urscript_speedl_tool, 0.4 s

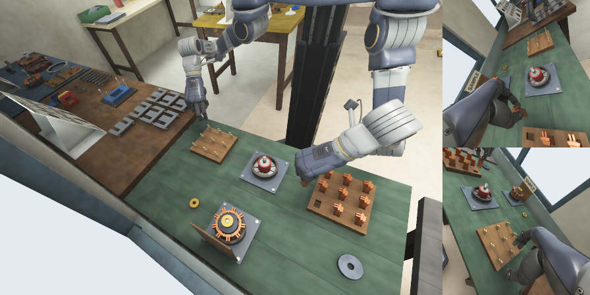R -157 513 614, 0 100 0, -4 0 -100, 52, tips 15 14 124, 24 81 126, 6 80 125, -10 40 66, -21 39 59. L 155 515 291, 0 100 0, 99 0 -10, 0, tips 15 -36 124, 16 -56 125, 7 -45 63, -10 -43 56, -22 -42 51. Base. Camera 1441, -13 77 63, 99 17 0

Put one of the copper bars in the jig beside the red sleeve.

speedl(in_tool([0.000, 0.000, 0.000, 0.00, 0.00, 0.00]), a=5) # right
rq_move(118) # right
set_thumb([0.000, 0.000, 0.000]) # right
set_index([0.000, 0.000, 0.000]) # right
set_middle([0.000, 0.000, 0.000]) # right
set_ring([0.000, 0.000, 0.000]) # right
set_little([0.000, 0.000, 0.000]) # right
speedl(in_tool([0.032, -0.031, -0.001, 0.01, 0.00, 0.68]), a=5) # left
rq_move(255) # left
set_thumb([0.000, 0.000, 0.000]) # left
set_index([0.000, 0.000, 0.000]) # left
set_middle([0.000, 0.000, 0.000]) # left
set_ring([0.000, 0.000, 0.000]) # left
set_little([0.000, 0.000, 0.000]) # left
set_base([0.000, 0.000, 0.000])
